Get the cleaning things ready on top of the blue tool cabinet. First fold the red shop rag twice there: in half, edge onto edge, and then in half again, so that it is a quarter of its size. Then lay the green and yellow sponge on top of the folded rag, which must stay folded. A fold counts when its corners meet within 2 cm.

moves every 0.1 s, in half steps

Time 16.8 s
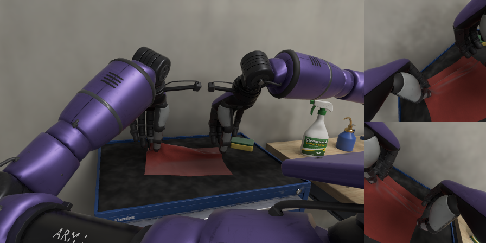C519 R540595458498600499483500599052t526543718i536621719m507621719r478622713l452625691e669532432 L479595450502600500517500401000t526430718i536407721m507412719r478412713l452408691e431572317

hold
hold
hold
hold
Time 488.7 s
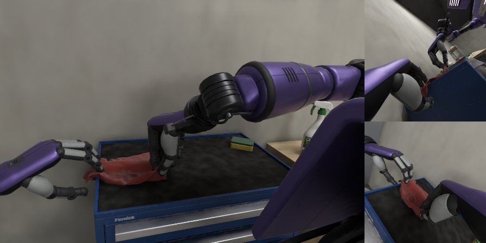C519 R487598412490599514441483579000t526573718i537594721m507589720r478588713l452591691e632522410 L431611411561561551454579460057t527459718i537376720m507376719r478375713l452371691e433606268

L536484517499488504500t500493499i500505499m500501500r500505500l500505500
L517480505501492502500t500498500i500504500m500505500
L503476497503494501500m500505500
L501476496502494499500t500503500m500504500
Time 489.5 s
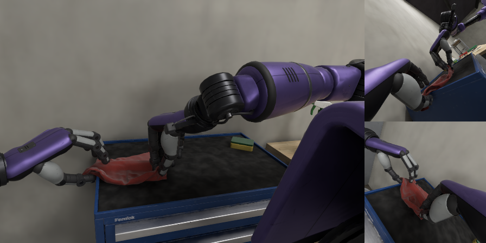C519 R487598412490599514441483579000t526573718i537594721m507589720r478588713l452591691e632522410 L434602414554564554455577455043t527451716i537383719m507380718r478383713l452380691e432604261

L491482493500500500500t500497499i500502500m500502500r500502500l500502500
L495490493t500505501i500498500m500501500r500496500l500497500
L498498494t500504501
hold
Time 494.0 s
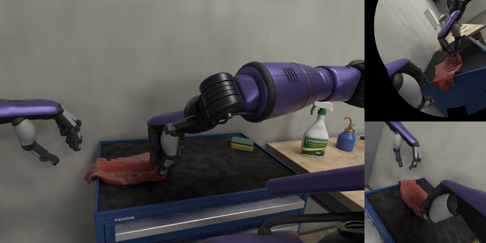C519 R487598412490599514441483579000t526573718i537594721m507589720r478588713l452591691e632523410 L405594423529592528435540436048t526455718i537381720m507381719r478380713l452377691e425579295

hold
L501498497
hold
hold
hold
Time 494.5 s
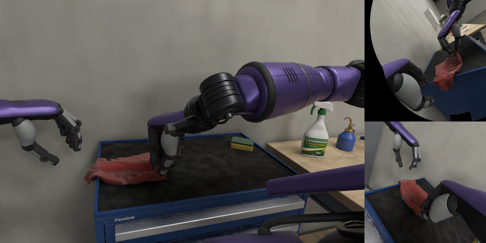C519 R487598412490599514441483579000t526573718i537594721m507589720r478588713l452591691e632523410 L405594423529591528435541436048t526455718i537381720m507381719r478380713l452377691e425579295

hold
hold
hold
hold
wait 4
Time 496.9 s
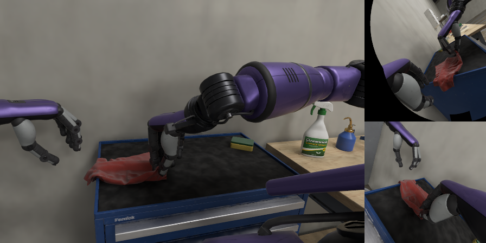C519 R487598412490599514441483579000t526573718i537594721m507589720r478588713l452591691e632523410 L405594423529591529435541436048t526455718i537381720m507381719r478380713l452377691e425579295

hold
hold
hold
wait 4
L502504489505500496500t500502500i500498500m500497501r500498500l500497500
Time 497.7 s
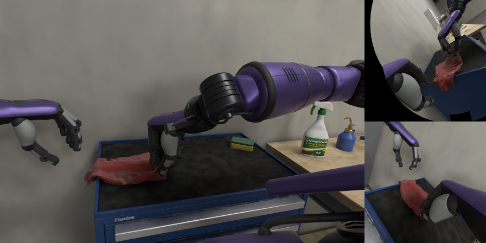C519 R487598412490599514441483579000t526573718i537594721m507589720r478588713l452591691e632523410 L405594423529591529435541436048t526455718i537381720m507381719r478380713l452377691e425579295

L506510481508500493500t500511500i500489500m500489501r500489500l500489500
L505518473512500487500t500519500i500481500m500482501r500484500l500481500
L505522468513500484500t500523500i500477500m500482500r500483500l500478500
L505524468513500484500m500484499r500485500
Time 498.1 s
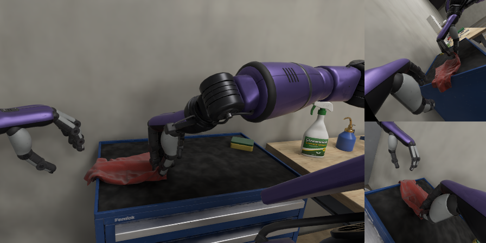C519 R487598412490599514441483579000t526573718i537594721m507589720r478588713l452591691e632523410 L407596420534587535438549439076t526469718i537366720m507367720r478366713l452361691e425586287

L505526468513500484500r500490500
L507524472513502483500
L509526473513502483500m500499500
L508526476511502483500
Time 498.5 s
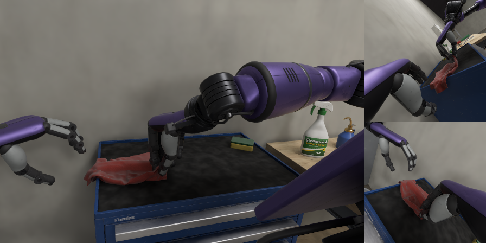C519 R487598412490599514441483579000t526573718i537594721m507589720r478588713l452591691e632523410 L408600415543577546445564445100t526481718i537355720m507355719r478354713l452351691e428595278

L511526477511504483500
L517524481511504483500
L525528487512502485500
L536528489512502485500
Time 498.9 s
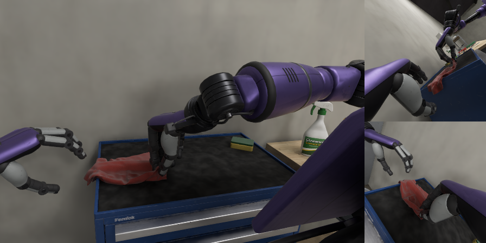C519 R487598412490599514441483579000t526573718i537594721m507589720r478588713l452591691e632523410 L412605411551567554453574453100t526481718i537355720m507355719r478354713l452351691e432605274

L549526493512502485500e531548508
L551518500512500485500e529544511
L554512508509502488500
L553504517506502494500
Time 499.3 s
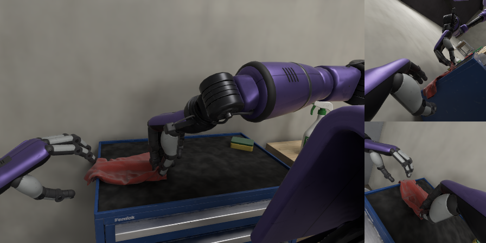C519 R487598412490599514441483579000t526573718i537594721m507589720r478588713l452591691e632523410 L422608412557557560461582459100t526481718i537355720m507355719r478354713l452351691e439616270

L552502526
L543498525
L531496521
L522496513
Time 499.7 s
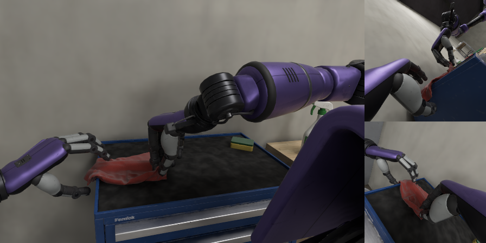C519 R487598412490599514441483579000t526573718i537594721m507589720r478588713l452591691e632523410 L431609418557556560461583459100t526481718i537355720m507355719r478354713l452351691e442620272

L516498509
L508498504
L502498499
hold
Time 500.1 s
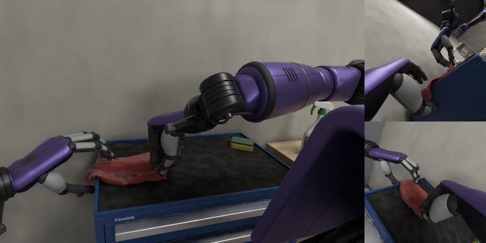C519 R487598412490599514441483579000t526573718i537594721m507589720r478588713l452591691e632523410 L433609419558556560461583460100t526481718i537355720m507355719r478354713l452351691e443621273

hold
hold
hold
L504492501t500498500i500502500m500502501r500502500l500502500
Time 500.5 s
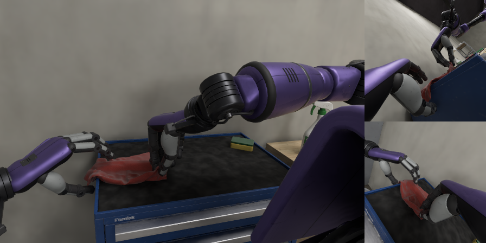C519 R487598412490599514441483579000t526573718i537594721m507589720r478588713l452591691e632523410 L433609419558556560461583460100t526481718i537355720m507355719r478354713l452351691e443621273

L505488502t500489500i500510500m500511501r500511500l500510500
L503486501499500503500t500488500i500511500m500512500r500512500l500511500
L499486496497500503500t500489500i500512500m500513500r500512500l500511500
L493484492497500503500t500490500i500513500m500513500r500512500l500511500e485480516
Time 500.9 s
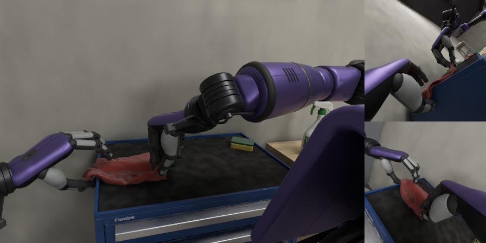C519 R487598412490599514441483579000t526573718i537594721m507589720r478588713l452591691e632523410 L433607420557557559460582459077t526470718i537366720m507367720r478366713l452363691e442619273

L492484490497500503500t500491500i500513500m500513500r500512500l500511500
L492484490497500503500t500490500i500512500m500506500r500511500l500511500
L492482490t500490499m500506499r500506500l500505500
L493482492499500503500t500496499i500504499r500508500l500508500
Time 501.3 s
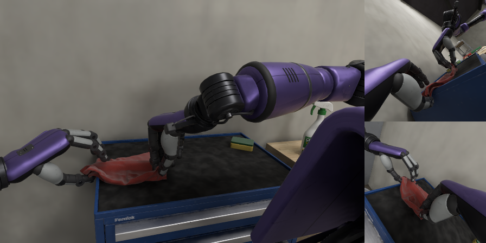C519 R487598412490599514441483579000t526573718i537594721m507589720r478588713l452591691e632523410 L431603418556560557458580457049t527457718i537382720m507380719r478380713l452376691e439616272

L493482492497500503500t500499500r500501500l500502500
L495484493497500503500t500498499i500504499r500505500l500506500
L497486492497500503500t501489498i500508499m500502499r500504500l500504500
L497490492497500503500t500499500i500499500m500501500r500501500l500501500
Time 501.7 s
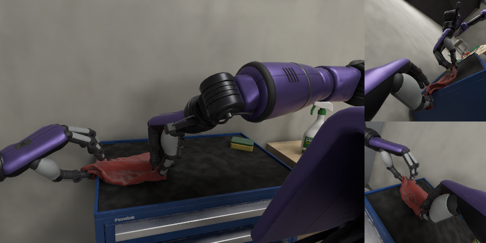C519 R487598412490599514441483579000t526573718i537594721m507589720r478588713l452591691e632523410 L430601417555563556456578455043t527453717i537386719m507382719r478385713l451382691e437613271

L496490495497498503500t500494500i500501500m500502500r500502500l500502500
L498492494t499504502i500494501m500499501r500495500l500495500
L498496494
L497500492
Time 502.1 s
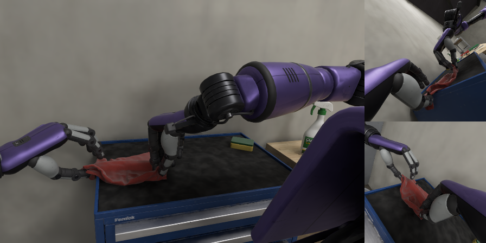C519 R487598412490599514441483579000t526573718i537594721m507589720r478588713l452591691e632523410 L429600416553565555455576453044t526453718i537382719m507382719r478382713l451378691e435611270

hold
L498502494
L498502494
hold
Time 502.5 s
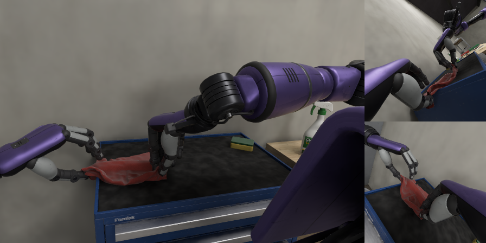C519 R487598412490599514441483579000t526573718i537594721m507589720r478588713l452591691e632523410 L428601416553564555456577454045t526454718i537382719m507382719r478381713l451378691e436612270

hold
hold
hold
hold
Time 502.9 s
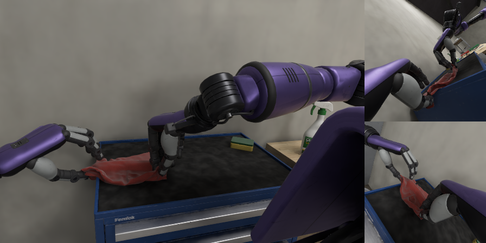C519 R487598412490599514441483579000t526573718i537594721m507589720r478588713l452591691e632523410 L428601416553564555455577454045t526454718i537382719m507382719r478381713l451378691e436612270

hold
hold
hold
hold
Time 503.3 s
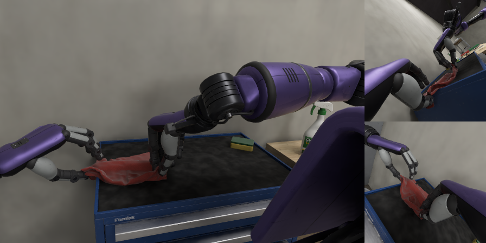C519 R487598412490599514441483579000t526573718i537594721m507589720r478588713l452591691e632523410 L428601416553564555455577454045t526454718i537382719m507382719r478381713l451378691e436612270

hold
hold
hold
hold
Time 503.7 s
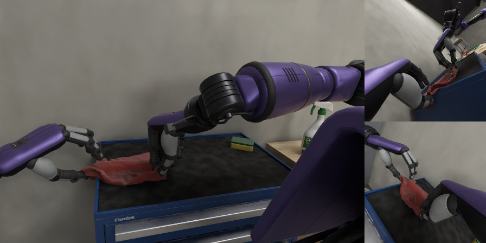C519 R487598412490599514441483579000t526573718i537594721m507589720r478588713l452591691e632523410 L428601416553564555455577454045t526454718i537382719m507382719r478381713l451378691e436612270

hold
hold
hold
hold
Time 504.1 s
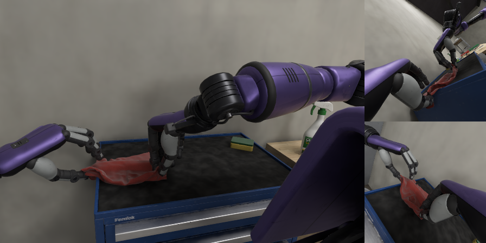C519 R487598412490599514441483579000t526573718i537594721m507589720r478588713l452591691e632523410 L428601416553564555455577454045t526454718i537382719m507382719r478381713l451378691e436612270

hold
hold
hold
hold
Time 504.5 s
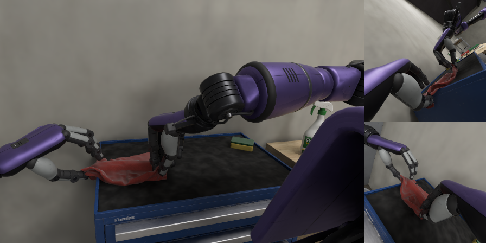C519 R487598412490599514441483579000t526573718i537594721m507589720r478588713l452591691e632523410 L428601416553564555455577454045t526454718i537382719m507382719r478381713l451378691e436612270

hold
hold
hold
hold
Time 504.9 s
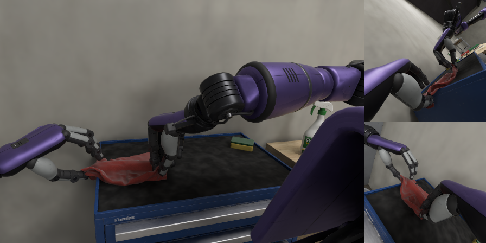C519 R487598412490599514441483579000t526573718i537594721m507589720r478588713l452591691e632523410 L428601416553564555455577454045t526454718i537382719m507382719r478381713l451378691e436612270

hold
hold
hold
hold
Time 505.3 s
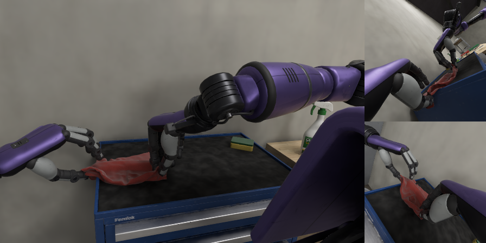C519 R487598412490599514441483579000t526573718i537594721m507589720r478588713l452591691e632523410 L428601416553564555455577454045t526454718i537382719m507382719r478381713l451378691e436612270

hold
hold
hold
hold
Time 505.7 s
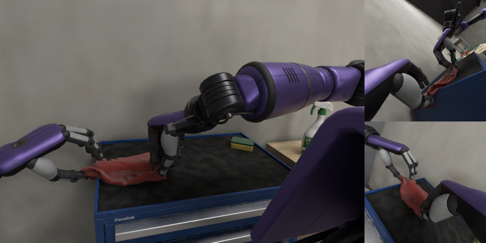C519 R487598412490599514441483579000t526573718i537594721m507589720r478588713l452591691e632523410 L428601416553564555455577454045t526454718i537382719m507382719r478381713l451378691e436612270

hold
hold
hold
hold
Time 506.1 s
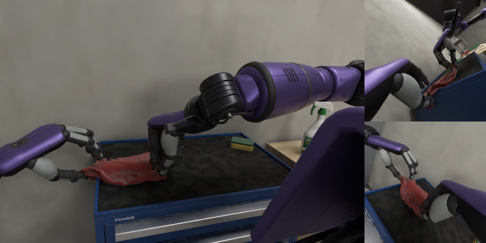C519 R487598412490599514441483579000t526573718i537594721m507589720r478588713l452591691e632523410 L428601416553564555455577454045t526454718i537382719m507382719r478381713l451378691e436612270

hold
hold
hold
hold
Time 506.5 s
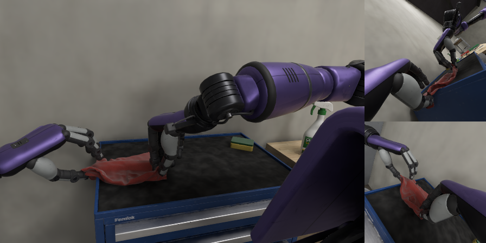C519 R487598412490599514441483579000t526573718i537594721m507589720r478588713l452591691e632523410 L428601416553564555455577454045t526454718i537382719m507382719r478381713l451378691e436612270

hold
hold
hold
L498500490
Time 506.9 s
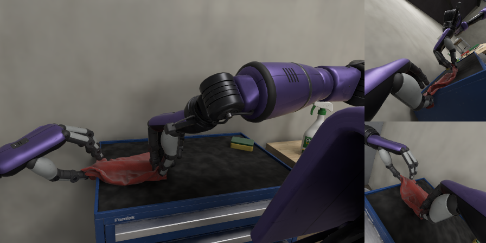C519 R487598412490599514441483579000t526573718i537594721m507589720r478588713l452591691e632523410 L428601416553564555455577454045t526454718i537382719m507382719r478381713l451377691e436612270

L495502485
L492504484
L493508486
L498514488
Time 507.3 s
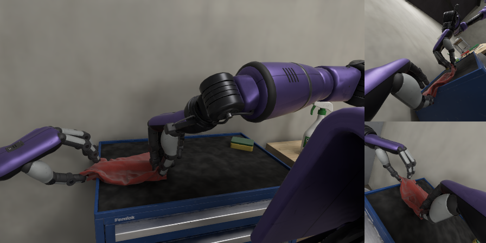C519 R487598412490599514441483579000t526573718i537594721m507589720r478588713l452591691e632523410 L426602413553564555456577454045t526454718i537382719m507382719r478381713l451377691e436612268

L500516489
L504518492
L505516496
L508514497e500498523
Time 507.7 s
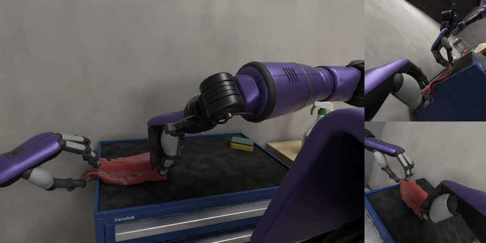C519 R487598412490599514441483579000t526573718i537594721m507589720r478588713l452591691e632523410 L427606412553564555456577454045t526454718i537382719m507382719r478381713l451377691e437614267

L506508498e498496524
L503504497e499496526
Le499498526
hold
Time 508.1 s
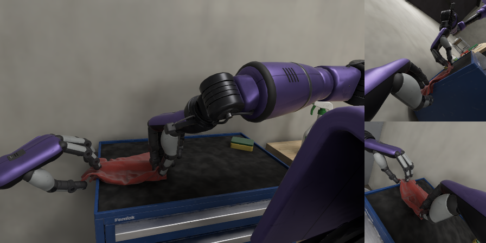C519 R487598412490599514441483579000t526573718i537594721m507589720r478588713l452591691e632523410 L427608412553564555456577454045t526454718i537382719m507382719r478381713l451377691e437614267

hold
hold
hold
hold
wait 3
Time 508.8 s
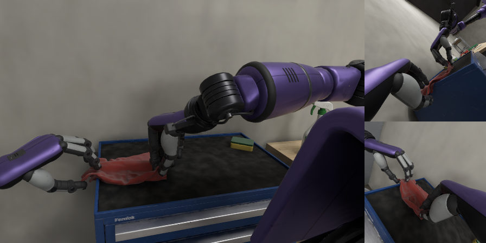C519 R487598412490599514441483579000t526573718i537594721m507589720r478588713l452591691e632523410 L427608412553564555455577454045t526454718i537382719m507382719r478381713l451377691e437614267

hold
hold
hold
hold
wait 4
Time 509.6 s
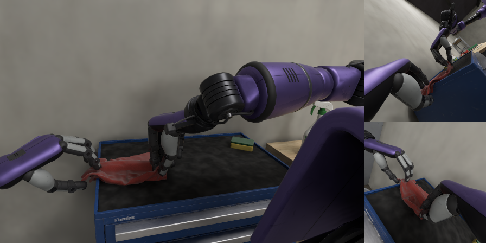C519 R487598412490599514441483579000t526573718i537594721m507589720r478588713l452591691e632523410 L427608412553564555455577454045t526454718i537382719m507382719r478381713l451377691e437614267

hold
hold
hold
hold
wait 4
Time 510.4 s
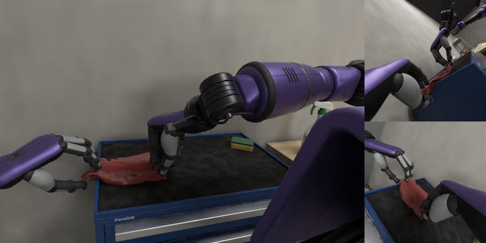C519 R487598412490599514441483579000t526573718i537594721m507589721r478588713l452591691e632523410 L427608412553564555455577454045t526454718i537382719m507382719r478381713l451377691e437614267

hold
hold
hold
hold
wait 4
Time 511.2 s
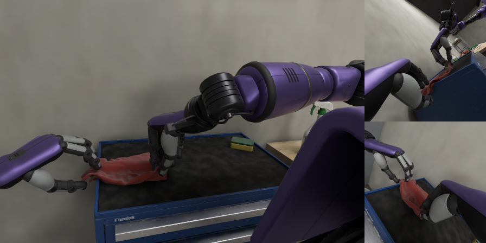C519 R487598412490599514441483579000t526573718i537594721m507589721r478588713l452591691e632523410 L427608412553564555455577454045t526454718i537382719m507382719r478381713l451377691e437614267

hold
hold
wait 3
L484494480t500492500i500506500m500506500r500507500l500506500
L465486464499500503500t500486500i500512500m500512500r500513500l500513500
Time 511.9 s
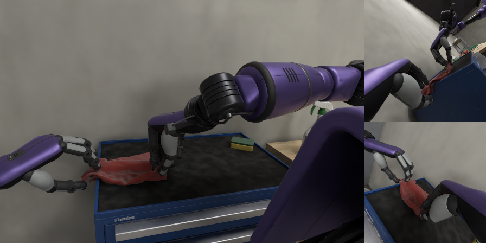C519 R487598412490599514441483579000t526573718i537594721m507589721r478588713l452591691e632523410 L426607411553564555455576454043t526452718i537383719m507383719r478383713l451379691e437613266

L459462464491498510500t500486500i500512500m500512500r500513500l501513500
L466444476482498515500t500494500i500511500m500506500r500506499l501506500
L480430492476496522500t500496500i500505500m500505500r500504500l500505500e449408517
L493428505473496525500t500497498i500502499m500502499r500505500l500506500
